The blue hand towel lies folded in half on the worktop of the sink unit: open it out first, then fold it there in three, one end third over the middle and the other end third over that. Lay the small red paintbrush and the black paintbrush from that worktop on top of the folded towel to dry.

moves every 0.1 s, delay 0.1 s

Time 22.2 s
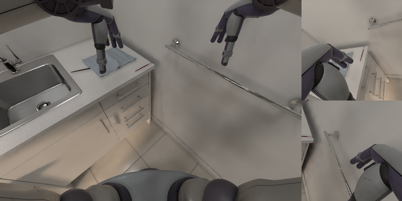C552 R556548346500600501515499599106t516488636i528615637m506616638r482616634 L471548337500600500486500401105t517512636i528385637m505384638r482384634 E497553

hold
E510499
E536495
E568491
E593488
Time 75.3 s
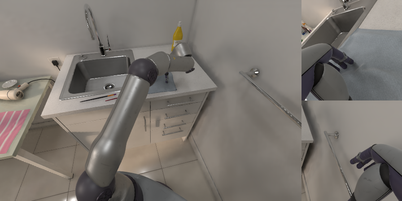C548 R604557297500600501563499578106t516488636i528615637m506616638r482616634 L512631410500600505593502463102t516506636i528387638m506388638r483387634 E527549

hold
Lt500499500
hold
Lm500500501
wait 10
Lt500499500
hold
hold
hold
hold
hold
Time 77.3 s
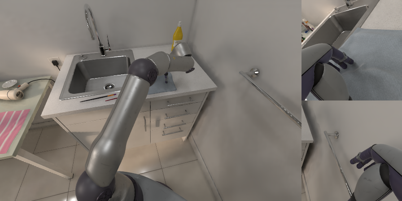C548 R604557297500600501563499578106t516488636i528615637m506616638r482616634 L511631409499600504594502465103t517507636i528387638m505387638r483387634 E527549

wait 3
Lt501499500
Lt501499501
hold
hold
Lm500499500
L499507498500499500500
L499506497500498500500
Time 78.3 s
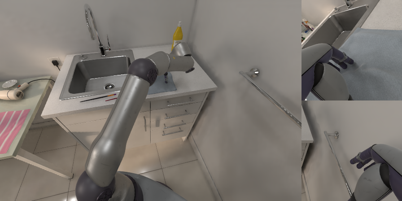C548 R604557297500600501563499578106t516488636i528615637m506616638r482616634 L511631409500600504594502465103t517507637i528387638m505387638r483387634 E527549

L498506495499497500500
L498506493499496500500t499498500
L499506494t498498500m500501500
L499506496499498500500
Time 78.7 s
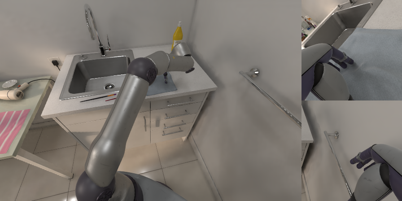C549 R604557297500600501563499578106t516488636i528615637m506616638r482616634 L510631407500600504595501469104t519507636i528387638m506385638r483387634 E527549

L500506497t497498500m500502501
L500506498m500502501
Lt497498500i500501500m500503501
L500506499500500500500
hold
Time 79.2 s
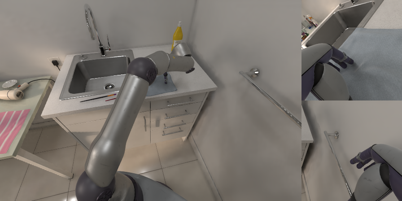C548 R604557297500600501563499578106t516488636i528615637m506616638r482616634 L510631407500600504595502470103t517506636i528387638m506386638r483387634 E527549

Lm500503501
Lm500504501
L500500500500500500500
L500499500
L501498500
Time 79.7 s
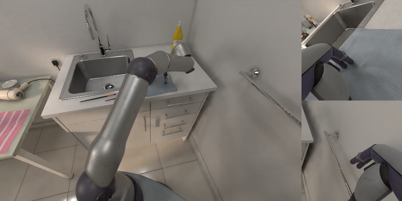C549 R604557297500600501563499578106t516488636i528615637m506616638r482616634 L510631407500600504595502470101t516506636i528388638m506387638r483387634 E527549

L500492498499499500500t500503501m500500499
L499482497499498500500t501505500m500499499
L498477494500495499500m500498499
L496478489500492498500m500498500
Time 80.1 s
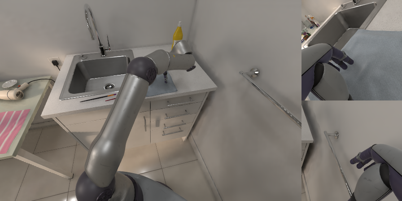C549 R604557297500600501563499578106t516488636i528615637m505616638r482616634 L510627406500600504596501471103t516508637i528388638m505389638r483387634 E527549

L494482484500489498500
L492484481500486498500
L492487479500485498500
L491488478500485498500
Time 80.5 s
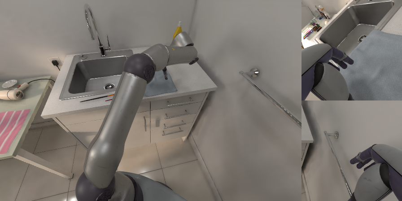C549 R604557297500600501563499578106t516488636i528615637m506616638r482616634 L508620401502600504599499484105t516510636i528388638m506387638r483387634 E527549

L492489478500485499500
L492489479499486500500
L493491482499489500500
L495494487499492500500
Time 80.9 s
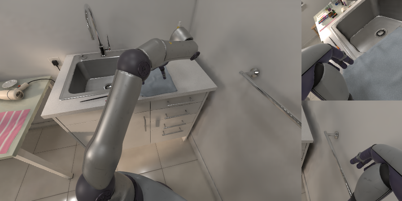C549 R604557297500600501563499578106t516488636i528615637m505616638r482616634 L504614390503600506599497510105t516510636i528388638m506387638r483387634 E527549

L498496493499495500500
hold
hold
Lt501499500m500497500r500497500
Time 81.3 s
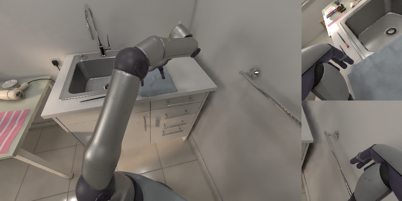C549 R604557297500600501563499578106t516488636i528615637m505616638r482616634 L503612386503600505598496518105t516510636i528388638m506387638r483387634 E527549

Lt499484501i500503500
Lt498471502i499506501r500498500
Lt498465502i499507501
Lt500471500i499508501
Lt502475498i499507500
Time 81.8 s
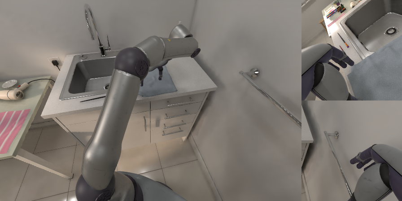C549 R604557297500600501563499578106t516488636i528615637m505616638r482616634 L503612386503600505598497518079t515484639i528393639m505384638r482384634 E527549

Li499506500
Li499506500
Li499506500
Li499506499
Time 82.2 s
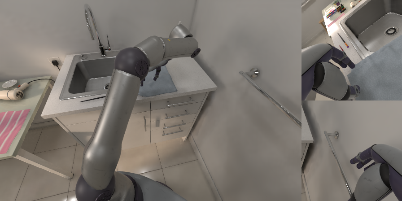C549 R604557297500600501563499578106t516488636i528615637m506616638r482616634 L503612387503600505598497518051t517460637i527402639m505384638r482384634 E527549

Li500505499
Li500504499
hold
L499501500
L496505501
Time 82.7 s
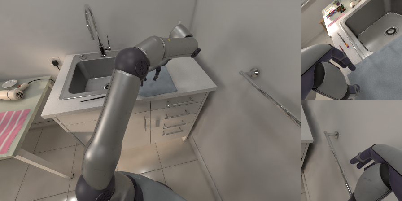C549 R604557297500600501563499578106t516488636i528615637m506616638r482616634 L503612387503600505598497518046t517459637i526409638m506384638r482384634 E527549

L492510501
L487518502501500500500
L483524504
L485524504
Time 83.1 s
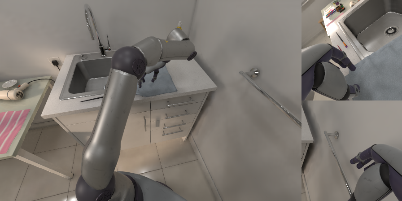C549 R604557297500600501563499578106t516488636i528615637m505616638r482616634 L499617387503600506598496517046t517459637i526410638m505384638r482384634 E527549

L490521502
L494518501
L497514500
L500510500
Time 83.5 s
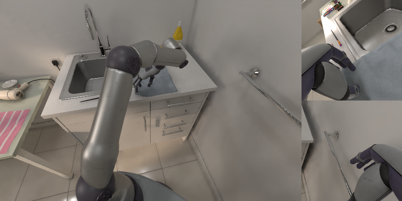C549 R604557297500600501563499578106t516488636i528615637m506616638r482616634 L494626388503600506598496517046t517459637i526410638m505384638r482384634 E527549

L501506500
L500503500
hold
hold
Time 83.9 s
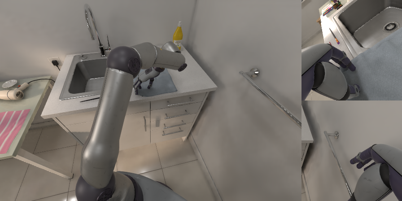C549 R604557297500600501563499578106t516488636i528615637m505616638r482616634 L494629388503600506598496517046t517459637i526410638m506384638r482384634 E527549

hold
L500501500
L500503500
L500504500
L500504500
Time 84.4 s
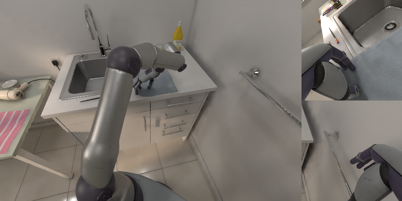C549 R604557297500600501563499578106t516488636i528615637m505616638r482616634 L494630388503600506598496517046t517459637i526410638m506384638r482384634 E527549

L500504500
L500505500
L500505500
hold
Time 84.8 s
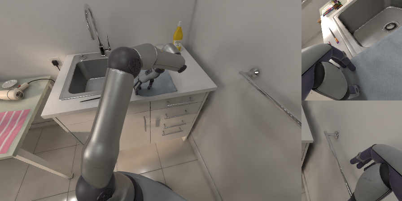C548 R604557297500600501563499578106t516488636i528615637m506616638r482616634 L494631388502600506598497517045t517459637i526410638m505384637r482384634 E527549

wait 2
Li499509500
Li499507501
Li499515498
Li499515497
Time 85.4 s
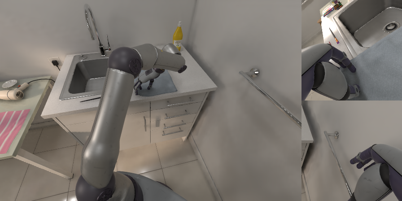C549 R604557297500600501563499578106t516488636i528615637m505616638r482616634 L494631388501600506598498518043t517459637i526415638m505384637r482384634 E527549

Li499515497
Li499515495
Li499513495
Li499513495
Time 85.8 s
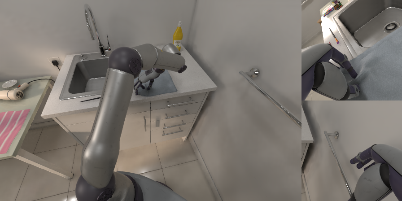C549 R604557297500600501563499578106t516488636i528615637m505616638r482616634 L494631388501600506598498518034t517459637i524433635m505384637r482384634 E527549

Li499510497
Li499509497
Li499509496
Li499510496
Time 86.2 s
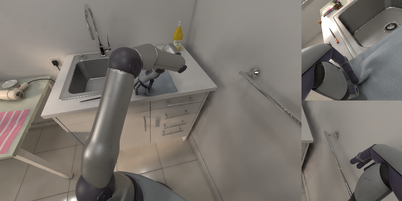C549 R604557297500600501563499578106t516488636i528615637m506616638r482616634 L494631388501600506598498517028t517460637i523446630m506384637r482384634 E527549

Lt500499500i499510496
Li499509496
hold
hold
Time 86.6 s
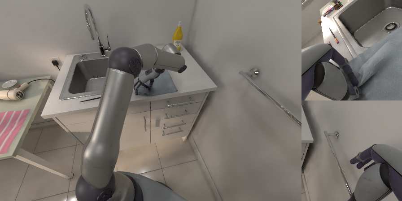C548 R604557297500600501563499578106t516488636i528615637m505616638r482616634 L494631388501600506598498518029t516464638i522451629m505384637r482384634 E527549

L501499500500500499500
L502497501
L503491503501502498500
L505485505501505499500
L508481507500508499500
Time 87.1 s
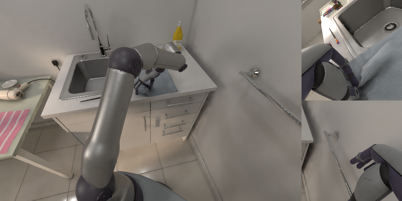C549 R604557297500600501563499578106t516488636i528615637m505616638r482616634 L495629389502600506599497517030t515464638i522452629m505384638r482384634 E527549

L510482509500510500500
L509486508500509500500
L507492506500507500500
L503496503
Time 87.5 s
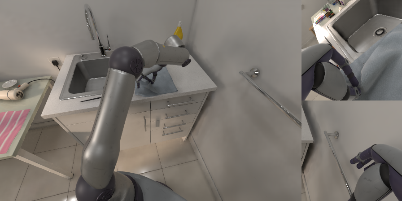C549 R604557297500600501563499578106t516488636i528615637m505616638r482616634 L499622392503600505600496504030t515464638i522453628m506384638r482384634 E527549

hold
hold
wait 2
L502499505502500499500
L505499511503500499500
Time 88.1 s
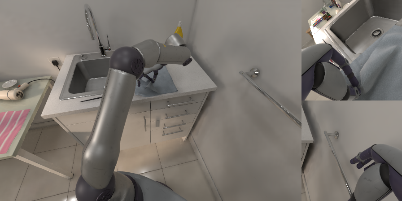C549 R604557297500600501563499578106t516488636i528615637m505616638r482616634 L499621393504600505600496501030t515464638i522453628m506384638r482384634 E527549

L509499517505500499500
L513498523507500499500
L516497528508502499500
L517499529508504499500
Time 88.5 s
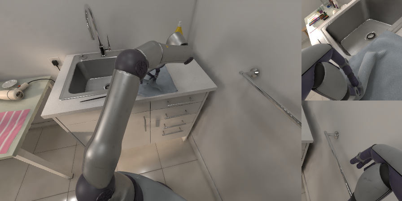C549 R604557297500600501563499578106t516488636i528615637m505616638r482616634 L503620400505599513600495500030t515464638i522453628m505384638r482384634 E527549

L518499528507507499500
L520499528506510500500
L521500528506511501500
L521500528505512501500
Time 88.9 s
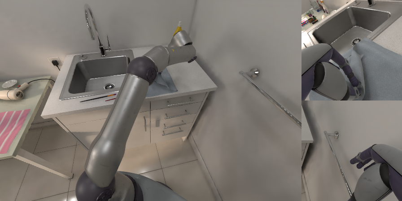C549 R604557297500600501563499578106t516488636i528615637m505616638r482616634 L511619413508597522599494490030t515464638i522453628m506384638r482384634 E527549

L521500528505513501500
L522500527505513501500
L523500524505514502500
L524502520504515502500
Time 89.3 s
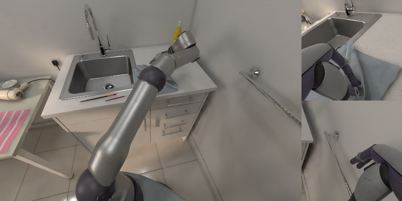C549 R604557297500600501563499578106t516488636i528615637m506616638r482616634 L521619426511596526596497471030t515465638i522453628m506384638r482384634 E527549

L525503515504515503500
L527504510503516503500
L528504507503517503500
L528505506503516503500
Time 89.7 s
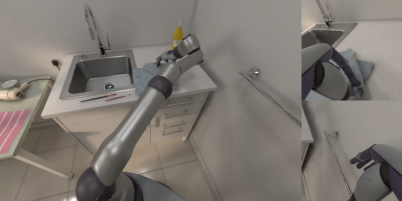C549 R604557297500600501563499578106t516488636i528615637m506616638r482616634 L532620432513595528586503449030t515465638i522453628m506384638r482384634 E527549

L530504503503513502500
L532503500504509499500
L533501496506505497500
L532501494506502495500
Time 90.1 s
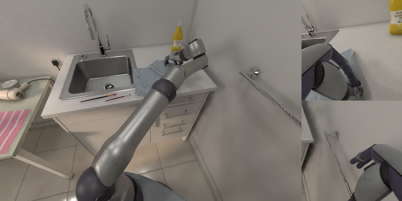C549 R604557297500600501563499578106t516488636i528615637m506616638r482616634 L545622433516594529574508433030t515465638i522453628m506384638r482384634 E527549

L533501491506501494500
L532501489506501494500
L531500485505501494500
L530501483504500494500
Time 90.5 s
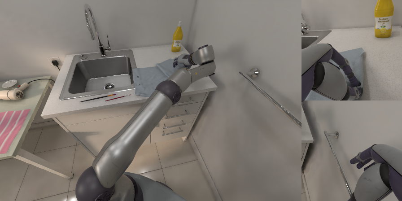C549 R604557297500600501563499578106t516488636i528615637m506616638r482616634 L559622430524590538573509432030t515465638i522453628m505384638r482384634 E527549

L528502481504500494500
L527504480503501494500
L525503478501501495500
L523505476500501497500
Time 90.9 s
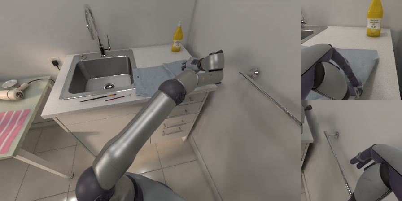C549 R604557297500600501563499578106t516488636i528615637m506616638r482616634 L573623422532585543573507432030t515465638i522453628m506384638r482384634 E527549

L521506476499501498500
L519506477498501498500
L514505482
L509503488499501499500
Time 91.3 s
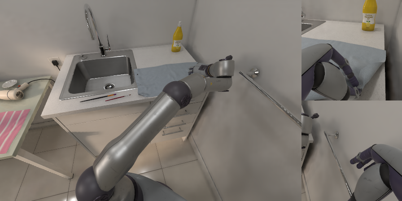C549 R604557297500600501563499578106t516488636i528615637m505616638r482616634 L582625412536584542573503431030t515465638i522453628m505384638r482384634 E527549

L505502494
hold
hold
hold
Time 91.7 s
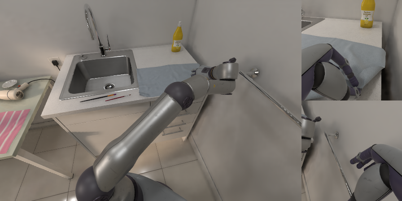C549 R604557297500600501563499578106t516488636i528615637m505616638r482616634 L585626408537584541572502431030t515465638i522453628m505384638r482384634 E527549

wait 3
Lt501503499
Lt502516499
Lt502516499
Lt501516499i500502498
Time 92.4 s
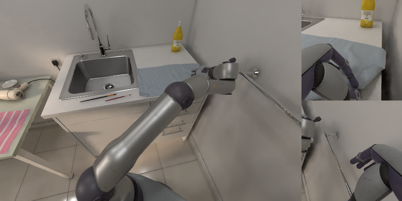C549 R604557297500600501563499578106t516488636i528615637m505616638r482616634 L585626408537584540572502431036t517473637i522457626m506384638r482384634 E527549

hold
hold
hold
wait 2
L499496499
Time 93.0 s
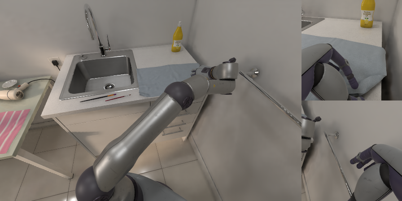C549 R604557297500600501563499578106t516488636i528615637m506616638r482616634 L585626408537584540572502431047t517485636i522458624m505384638r482384634 E527549

L499492499
L498488498500502502500
L496486498499505504500
L493487498499510506500
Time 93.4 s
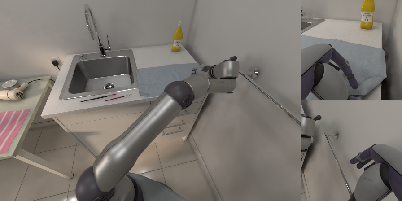C549 R604557297500600501563499578106t516488636i528615637m506616638r482616634 L584623408536584540571502430048t517485636i522458624m505384638r482384634 E527549

L492491499498513508500
L491493500498515510500
L492495500498516510500
L491495499498516510500
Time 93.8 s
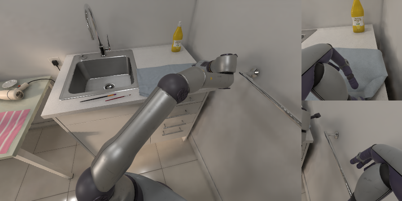C549 R604557297500600501563499578106t516488636i528615637m506616638r482616634 L581619407533588533560507420048t517485636i522458624m506384638r482384634 E527549

L492495499498516510500
L492494499498516510500
L491494500498516510500
L492495499498516510500
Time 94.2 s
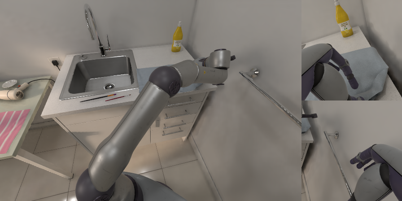C549 R604557297500600501563499578106t516488636i528615637m506616638r482616634 L577617406526594523537513408048t517485636i522458624m506384638r482384634 E527549

L492495499498516510500
L493495499498515509500
L493495500498514509500
L495497499498510507500
